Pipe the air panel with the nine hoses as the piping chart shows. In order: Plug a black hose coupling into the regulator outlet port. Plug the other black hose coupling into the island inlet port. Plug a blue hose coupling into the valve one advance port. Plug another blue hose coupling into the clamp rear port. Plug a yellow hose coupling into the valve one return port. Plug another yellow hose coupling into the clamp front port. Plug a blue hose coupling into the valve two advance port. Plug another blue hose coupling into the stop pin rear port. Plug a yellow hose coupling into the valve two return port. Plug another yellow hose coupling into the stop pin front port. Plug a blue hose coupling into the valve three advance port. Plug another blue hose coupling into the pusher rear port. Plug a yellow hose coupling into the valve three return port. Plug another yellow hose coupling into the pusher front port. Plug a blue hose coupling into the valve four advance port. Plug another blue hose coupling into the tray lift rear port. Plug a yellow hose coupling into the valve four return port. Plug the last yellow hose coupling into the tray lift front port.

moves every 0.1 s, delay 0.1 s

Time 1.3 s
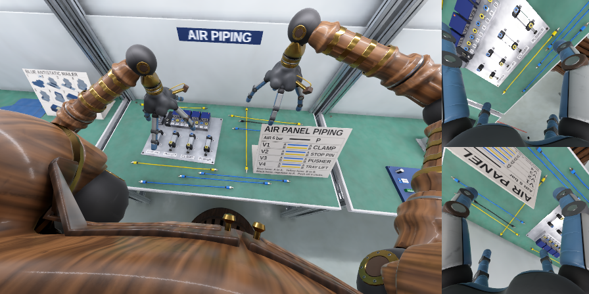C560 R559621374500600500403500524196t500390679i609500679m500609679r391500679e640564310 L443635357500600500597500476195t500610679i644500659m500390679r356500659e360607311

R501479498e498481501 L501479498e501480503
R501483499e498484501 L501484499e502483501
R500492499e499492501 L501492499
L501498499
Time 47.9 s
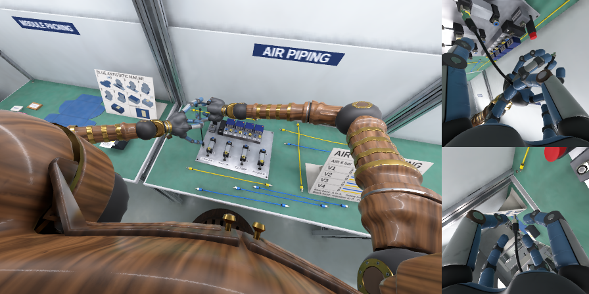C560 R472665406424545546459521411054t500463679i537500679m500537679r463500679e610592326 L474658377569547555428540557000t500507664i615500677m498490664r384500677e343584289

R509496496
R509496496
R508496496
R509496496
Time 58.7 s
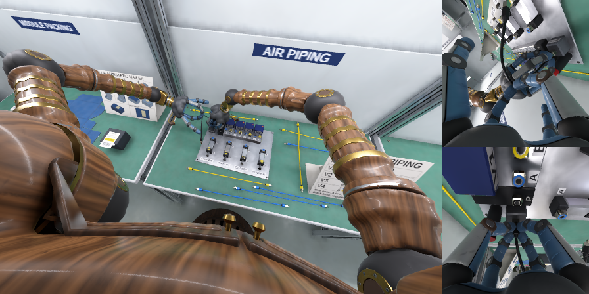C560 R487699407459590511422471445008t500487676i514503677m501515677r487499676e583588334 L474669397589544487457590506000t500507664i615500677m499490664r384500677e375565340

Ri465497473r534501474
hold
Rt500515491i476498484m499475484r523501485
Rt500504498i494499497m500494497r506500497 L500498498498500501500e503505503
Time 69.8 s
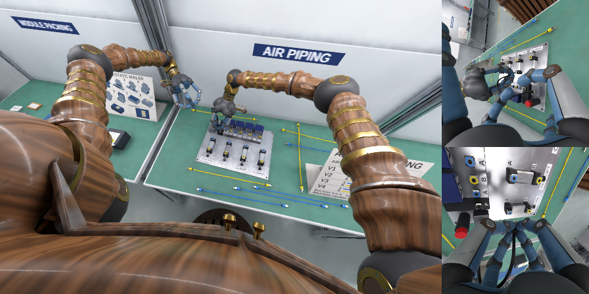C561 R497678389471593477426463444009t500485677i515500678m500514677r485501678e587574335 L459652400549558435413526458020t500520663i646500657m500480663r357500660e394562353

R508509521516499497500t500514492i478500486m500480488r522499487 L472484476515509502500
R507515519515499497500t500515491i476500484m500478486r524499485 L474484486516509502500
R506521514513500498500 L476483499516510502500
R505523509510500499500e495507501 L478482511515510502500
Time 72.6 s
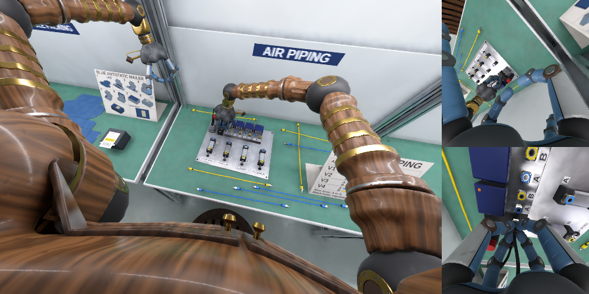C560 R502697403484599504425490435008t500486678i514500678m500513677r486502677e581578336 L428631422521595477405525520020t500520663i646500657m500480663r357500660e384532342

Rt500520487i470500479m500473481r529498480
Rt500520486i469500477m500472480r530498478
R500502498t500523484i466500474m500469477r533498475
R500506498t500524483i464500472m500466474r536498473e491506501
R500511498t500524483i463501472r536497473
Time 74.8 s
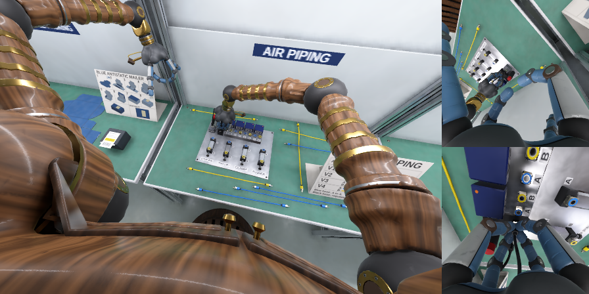C560 R502700403484599505425491435007t500487677i514500677m500513676r486503677e580580337 L431632423525595480407530522020t500520663i646500657m500480663r357500660e383533341

L513503501504502493500e499507502
L515504502505502492500e498507501
L517504503506502491500e496509500
L519504504507501490500e495510500
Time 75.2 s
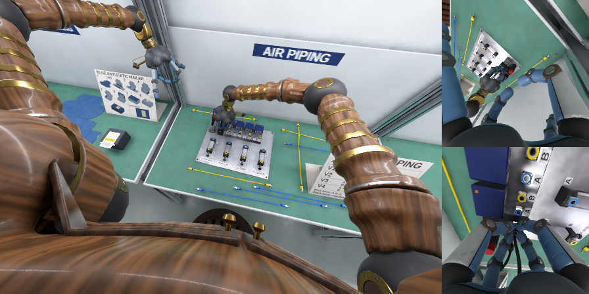C560 R502700404484599505425491435007t500487677i514500677m500513676r486503677e580580337 L437634425535592486412538528020t500520663i646500657m500480663r357500660e381534340

L520503504508501490500e495510500
L520502505508501489500e494510498
L521501506509500488500e493511498
L521500507510500488500e492510496
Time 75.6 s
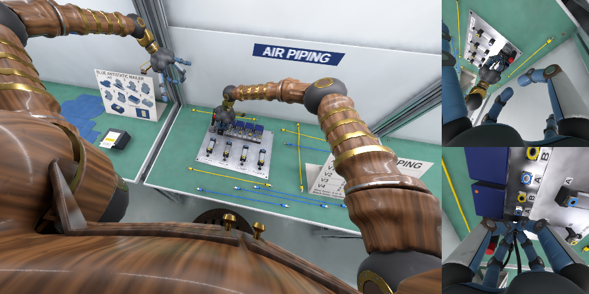C560 R502700404484599505425491435007t500487677i514500677m500513676r486503677e580580337 L446636429550587496419548535020t500520663i646500657m500480663r357500660e378537339

L521499507511499488500e492510496
L520497509512498489500e491510495
L519496510513497489500e490512495
L517494511513496489500r496500496e490512495
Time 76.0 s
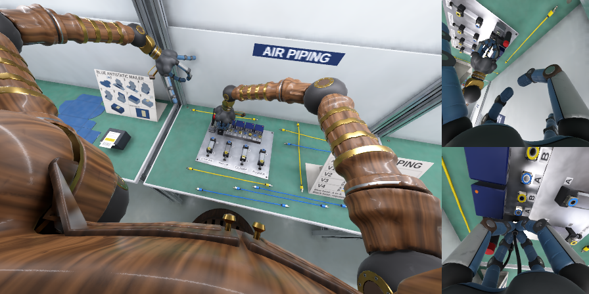C560 R502700404484599505425491435007t500487677i514500677m500513676r486503677e580580337 L455635434563577512427554542020t500520663i646500657m500480663r362500664e374539336

L514493514514495489500e491512495
L512492516514493490500r484500486e490513494
L509491518513492492500r482501484e492513496
L505490519513491493500r475502479e491512494
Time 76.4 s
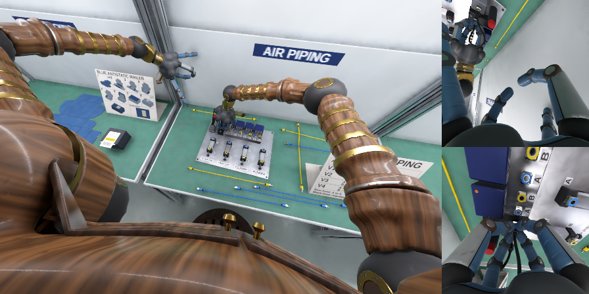C560 R502700404484599505425491435007t500486677i514500677m500513676r486503677e580580337 L460632440571563532430554547020t500520663i646500657m500480663r378497675e369543332

L500490520513489494500r471503477e491512494
L495491521512487496500r465505473e492511494
L488492522510485497500r461506470e494508495
L482493523509484498500r459508468e495507496
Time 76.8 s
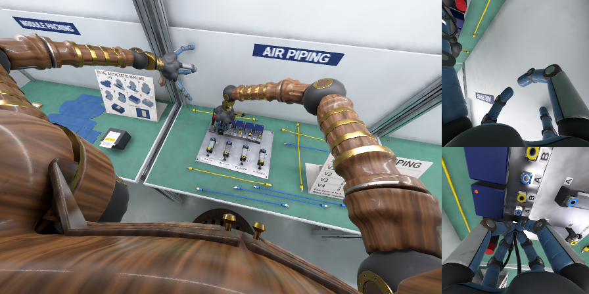C560 R502700405484599505425491435007t500486677i514500677m500513676r486503677e580580338 L458629447567549556426548547020t500520663i646500657m500480663r378488672e362548327

L476493524506482500500r464515472
L471496524502481502500r475516476
L469498518500482504500r484510479e502492501
L463499514498481505500r488507483e500489498
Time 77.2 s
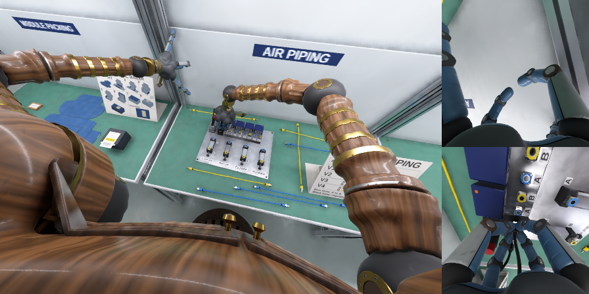C560 R502700404484599505425490435007t500487677i514500677m500513676r486503677e580580337 L445626455548541578414540531020t500520663i646500657m500480663r342501645e357554321

L459500508495482506500r492505489e501487499
L452500506494481506500r493508491e499491497
L445502503491480503500r492512489e497495495
L442507498488480499500r492519491e494497491
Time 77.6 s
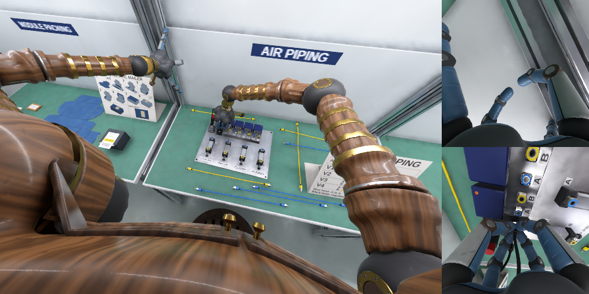C560 R499700404483598505425490435007t500487677i513500677m500514676r486503677e577580337 L432627457526548584404524516020t500520663i646500657m500480663r349486652e355553320

L440511492485479495500r490527490e492502489
L438517486483478492500r491534492e489509486
L435522480481477488500r491536491e486516483
L435525474480475483500r495538494e483522480
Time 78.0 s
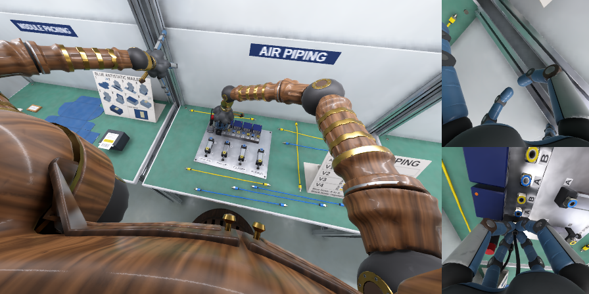C560 R497700404481598505425489434007t500487677i513500677m499514676r486503677e575581337 L420628452504561579400500505020t500520663i646500657m500480663r345479646e354547320

R495500500500500499500 L496501503502500497500r498539497e503502505 B500500500
Lr498540497e505505508
L509495512r503532500
Lr502521498
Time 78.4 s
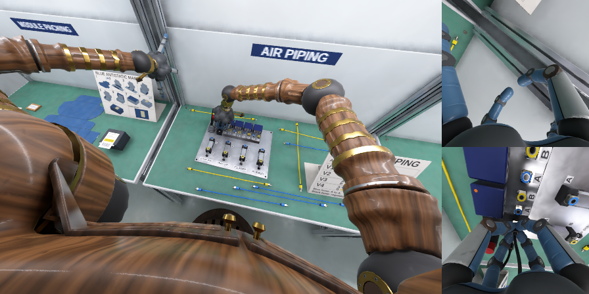C560 R500700404483598505425490435008t500486677i514499677m500513676r486503677e579580337 L424630450503560580402486514020t500520663i646500657m500480663r348505651e359545321

Lr502521498
L488498505495490487500r500520496
R498500499 L486500505r500519495
Rt500517489i474501482m500476484r525498483 L484501504r501518496
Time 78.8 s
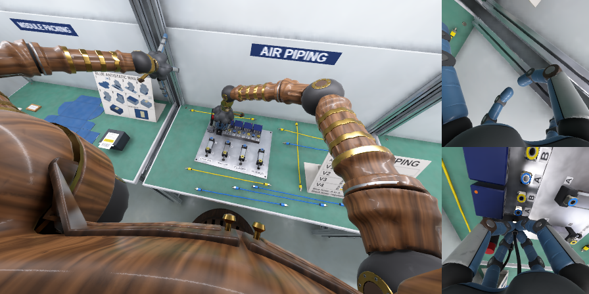C560 R499700404482598505425490434007t500486677i514499677m500513676r486503677e577581337 L424628450504558581401489513020t500520663i646500657m500480663r353507656e356548320

Rt500506497i491500495m500491495r509499495 L480501499493492490500r501517496
Rt500499500i501500500m500501500r499500500 L474501493492493491500r502517497
Rt500499500r499500500 L467501484492495492500r501515497
R499500499t500498499i501500499m500501499r499500499 L465501476492497493500r500509497
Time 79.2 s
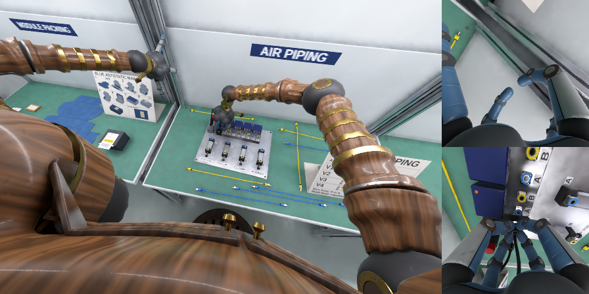C560 R499700404482598505425490434012t500484677i516499678m500515677r484503678e578581337 L416629446504562578401490513020t500520663i646500657m500480663r357522658e354543314

R499496498t500498499i501500499m500501499r498500499 L478501466493502497500r494485497
R500490498t500497499i502501499m500504500r496500500 L488502460494506501500r497480500
R502484498m500503501 L499506459494508502500r496484498
R504480498 L509510460494508503500r500491500
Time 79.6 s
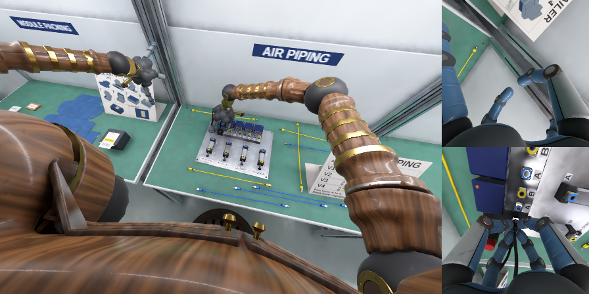C560 R500696403482598505425490434018t500480677i519499678m500518676r482503677e581578337 L411631430510569572403491521020t500520663i646500657m500480663r354504658e352533303

R510481499i502500500m500502501r498499501 L520515460494508504500e503491499
R516482498t500498501i503500501m500503501r497498501e512488499 L529517461494509505500e501502503
R520479497m500504501r497498501e516485498 L534519462494510505500e504503509
R522473497t500497502i502501501m500503501r497498501e519484497 L536519462494509505500e507501514
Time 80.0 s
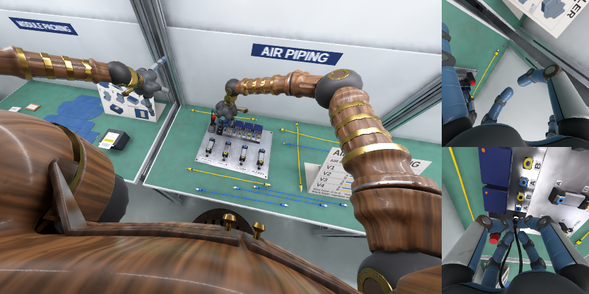C560 R506688403482598505425490434023t500479677i522499678m500521678r479501678e588571336 L422639413514575564407487535020t500520663i646500657m500480663r355500658e351532302

R518466497e518481496 L537518462494509505500
R513458498e513478497 L536518461494509505500
R507451498e509474497 L535518461495509505500
R503449498e506474497 L535519462495509504500
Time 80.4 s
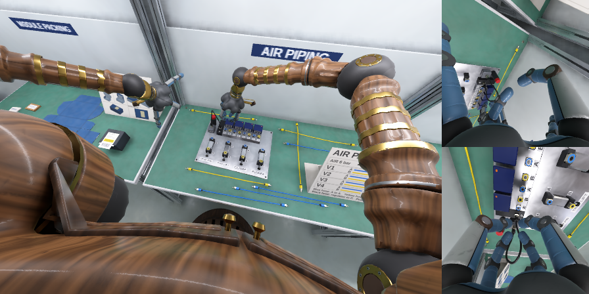C560 R511673403482598505425490434026t500477679i522500678m500522678r477500678e594563335 L436647399516581557413484546020t500520663i646500657m500480663r354500658e353532306

R505451497499501502500e510475495 L536519462494509504500
R512456495499502505500e521480491 L536519462494509505500
R524462492500503509500e538488484 L536519462494509505500
R534468489500504512500e551497477 L537518462494509505500
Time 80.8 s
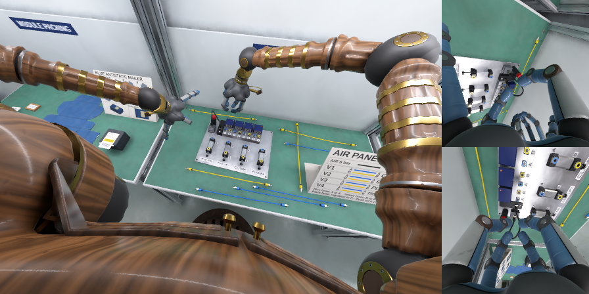C560 R517651401476597506424485437026t500477679i522500678m500522678r477500678e608548329 L454657380517587547423483561020t500520663i646500657m500480663r354500658e360537319

R542473487499505515500e559506470 L537518462495509505500
R545475485499506517500e562513464 L536518462495509505500
R545477485500506518500e560519460 L535519461494508505500
R543477485500506517500e555523457 L535519462494508505500
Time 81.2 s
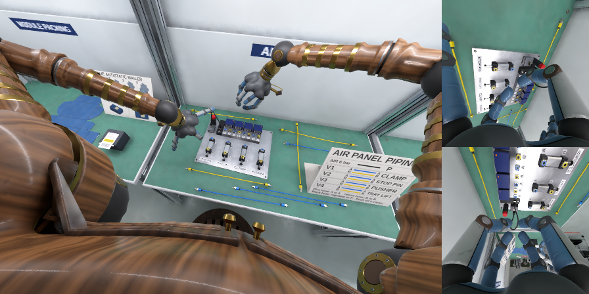C560 R532641396457590509424470442026t500477679i523500678m500522678r477500678e627549318 L467664366517590539432482571020t500520663i646500657m500480663r354500658e367543331

R535482488500505514500e540523466 L535519462495509505500
R525487491500503510500e526520476 L535519463495509505500
R512493495499502506500e512515489 L534519463494509505500
Re503508497 L534520462494509505500
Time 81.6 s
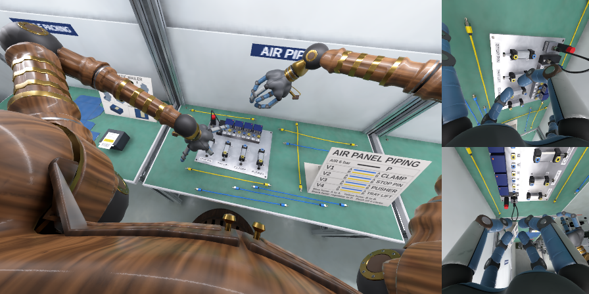C560 R545633392442581512427456448026t500477679i523500678m500522678r477500678e647557302 L485675347514595528445484582020t500520663i646500657m500480663r354500658e388555351

L535519463495508505500
R500499499 L535519463495508504500
L535518462495509504500
R500499498 L535519461495509505500
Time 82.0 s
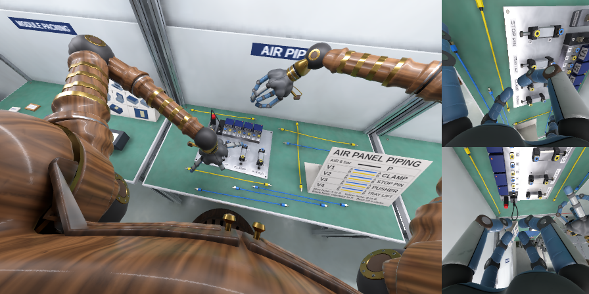C560 R545632392442581512427455448026t500477679i523500678m500522678r477500678e648556301 L501683331511598519457487589020t500520663i646500657m500480663r354500658e412567362

L535519461495509505500
L535519462494509505500
L535518463494509504500
L535518463495509504500e558521500
